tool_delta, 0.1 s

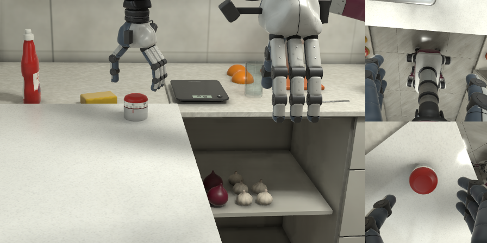R -103 386 1358, -1 100 0, 94 1 -35, 99, tips 0 -59 145, 23 57 147, 0 58 147, -23 58 147. L 146 228 754, 0 100 0, -11 0 99, 126, tips 0 76 145, 23 -74 147, 0 -74 147, -23 -74 147. Camera 493, 1 34 94, 100 -3 0

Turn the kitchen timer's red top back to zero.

R498500496500500548501t500499500i500500500r500500500 L500500500
